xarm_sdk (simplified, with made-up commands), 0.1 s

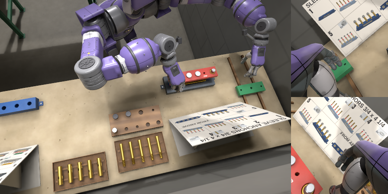R 488 -22 163, 0 0 -100, 100 0 0, 43, tips 15 17 124, 24 76 125, 6 76 125, -10 40 66. L 620 379 98, 9 -7 -99, -85 51 -11, 69, tips 15 -5 124, 24 -89 125, 6 -89 125, -10 -40 66. Base. Camera 657 -340 920, -23 21 -95, 56 82 4
right.set_servo_cartesian([488.4, -22.3, 162.8, 179.7, -0.3, 89.9])
right.set_gripper_position(384)
right.move_thumb(15.0, 17.5, 124.2)
right.move_index(24.1, 75.9, 125.3)
right.move_middle(5.9, 76.0, 125.3)
right.move_ring(-10.0, 40.2, 66.1)
left.set_servo_cartesian([619.6, 378.9, 98.3, -173.5, -0.9, -120.9])
left.set_gripper_position(608)
left.move_thumb(14.7, -5.3, 124.2)
left.move_index(24.1, -88.8, 125.4)
left.move_middle(5.9, -89.0, 125.4)
left.move_ring(-9.8, -40.2, 66.0)
base.move(0.0, 0.0, 0.0)

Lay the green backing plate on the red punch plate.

right.set_servo_cartesian([486.8, -74.1, 158.1, 180.2, 0.1, 87.9])
right.move_thumb(15.1, 17.4, 124.3)
right.move_index(24.1, 75.9, 125.2)
right.move_ring(-10.0, 40.3, 65.8)
left.set_servo_cartesian([665.5, 381.9, 94.8, -176.3, -0.2, -117.2])
left.set_gripper_position(654)
left.move_thumb(14.7, -1.8, 124.2)
left.move_index(24.1, -91.0, 125.4)
left.move_middle(5.9, -91.1, 125.4)
left.move_ring(-9.8, -40.1, 65.4)
base.move(0.1, 0.1, 0.0)
